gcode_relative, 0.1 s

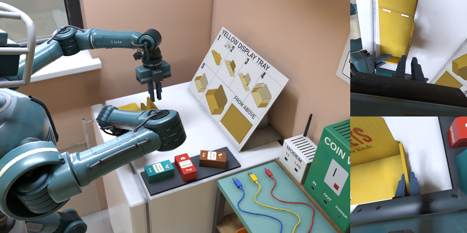R 442 -32 21, 57 -9 -82, -15 -99 0, 7. L 537 51 142, -2 -13 -99, 99 -15 0, 14. Base. Camera -17 -833 893, 46 63 -63, 81 -58 1

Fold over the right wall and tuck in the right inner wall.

T1 G91 G1 X-1.6 Y-11.8 Z-0.7 A0.0 B0.0 C0.0 S8.2
